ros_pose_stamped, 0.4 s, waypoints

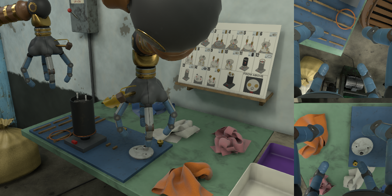R 511 -323 169, 0 0 -100, 71 71 0, 112, tips 0 -66 179, 65 0 178, 0 66 178, -65 0 178. L 486 154 259, 1 -1 -100, -41 -91 0, 112, tips 0 65 179, 66 0 178, 0 -66 179, -66 0 179. Base. Camera -64 -776 540, 74 58 -33, 61 -79 0
right_pose: {position: {x: 0.5112, y: -0.3229, z: 0.1688}, orientation: {x: -0.382, y: -0.924, z: -0.002, w: 0.000}}
right_gripper: {position: 0.1121}
right_thumb: {thumb_x: 0.0000, thumb_y: -0.0658, thumb_z: 0.1787}
right_index: {index_x: 0.0651, index_y: 0.0001, index_z: 0.1784}
right_middle: {middle_x: 0.0000, middle_y: 0.0659, middle_z: 0.1784}
right_ring: {ring_x: -0.0650, ring_y: -0.0004, ring_z: 0.1784}
left_pose: {position: {x: 0.4856, y: 0.1544, z: 0.2588}, orientation: {x: 0.978, y: -0.207, z: 0.003, w: 0.002}}
left_gripper: {position: 0.1117}
left_thumb: {thumb_x: 0.0000, thumb_y: 0.0653, thumb_z: 0.1787}
left_index: {index_x: 0.0658, index_y: 0.0000, index_z: 0.1784}
left_middle: {middle_x: 0.0000, middle_y: -0.0660, middle_z: 0.1785}
left_ring: {ring_x: -0.0655, ring_y: -0.0001, ring_z: 0.1787}
base: {forward: 0.0000, left: 0.0000, turn_left: 0.000}

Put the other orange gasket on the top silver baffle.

right_pose: {position: {x: 0.5113, y: -0.3231, z: 0.1691}, orientation: {x: -0.382, y: -0.924, z: -0.002, w: 0.000}}
right_gripper: {position: 0.1125}
right_thumb: {thumb_x: 0.0000, thumb_y: -0.0657, thumb_z: 0.1787}
right_index: {index_x: 0.0654, index_y: 0.0001, index_z: 0.1785}
right_middle: {middle_x: 0.0000, middle_y: 0.0662, middle_z: 0.1784}
right_ring: {ring_x: -0.0654, ring_y: -0.0004, ring_z: 0.1785}
left_pose: {position: {x: 0.4829, y: 0.1690, z: 0.2417}, orientation: {x: 1.000, y: -0.004, z: 0.001, w: 0.002}}
left_gripper: {position: 0.1115}
left_thumb: {thumb_x: 0.0000, thumb_y: 0.0662, thumb_z: 0.1789}
left_index: {index_x: 0.0655, index_y: 0.0000, index_z: 0.1784}
left_middle: {middle_x: 0.0000, middle_y: -0.0657, middle_z: 0.1785}
left_ring: {ring_x: -0.0662, ring_y: 0.0003, ring_z: 0.1788}
base: {forward: 0.0000, left: 0.0001, turn_left: 0.000}
